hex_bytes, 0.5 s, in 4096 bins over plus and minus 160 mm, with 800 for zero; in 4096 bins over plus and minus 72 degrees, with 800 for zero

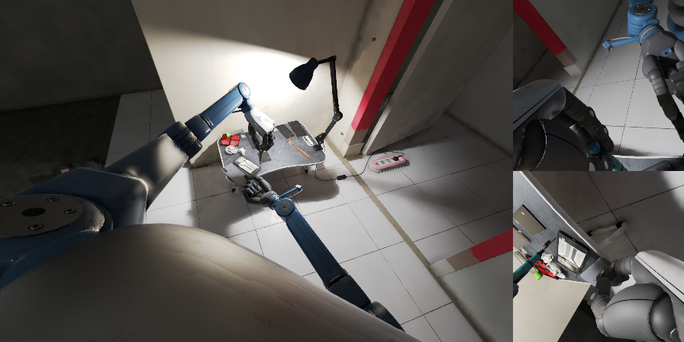R -44 751 624, -62 -38 69, -25 93 28, 0, tips 46 111 135, 41 156 173, 7 57 91, -14 54 83, -31 53 78. L 19 725 765, 3 100 -7, -82 6 57, 2, tips 21 -57 176, 34 -79 178, 9 -80 177, -14 -61 79, -32 -60 72. Camera 1115, 0 76 65, 100 0 0

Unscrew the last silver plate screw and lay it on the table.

8027FF7FF800800800FFF8008008008008008008008008008008008008008008008047FE82180380B805FFF800800800800800800800800800800800800800800800
